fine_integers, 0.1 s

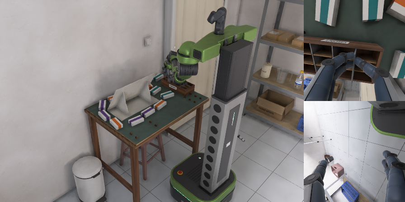R -98 -268 542, -64 -17 -75, 73 18 -66, 126, tips 0 -75 146, 12 74 147, -12 74 147. L 625 -174 914, -10 -2 -99, 99 4 -10, 0, tips 0 7 144, 12 -7 146, -12 -7 146. Base. Camera -975 1472 2168, 62 -56 -55, -67 -74 0
-9817,-26754,54179,-16002,-20502,7770,12610,0,-7490,14557,1151,7370,14671,-1152,7372,14670,62516,-17401,91436,-21255,-22222,1264,0,0,657,14390,1151,-703,14611,-1151,-720,14591,0,0,0

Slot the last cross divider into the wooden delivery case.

-9803,-26750,54176,-16014,-20506,7782,12610,0,-7483,14560,1152,7360,14675,-1152,7360,14675,62464,-17352,91041,-21179,-22158,1130,0,0,-1548,13087,1152,1391,13514,-1152,1284,13580,-1,0,1
